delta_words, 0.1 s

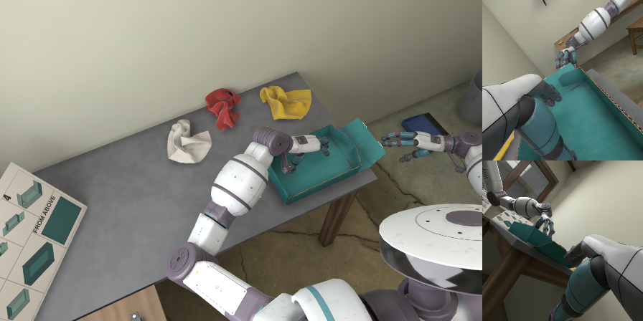R 548 1293 815, -75 66 11, -65 -75 10, 119, tips 21 -14 152, 30 130 153, 6 131 155. L 199 1211 729, 15 99 6, -89 17 -43, 119, tips 21 13 152, 30 -129 153, 6 -129 154. Base. Camera 2007, -3 85 52, 100 4 0

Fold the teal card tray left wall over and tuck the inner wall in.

R left 5 down 9 near 3 cw 1 tipleft 1t500501501i500500500m500500500 L right 25 up 9 away 12 tipaway 3 tipright 5 close 1t500499500i500499500m500500501 B500500500
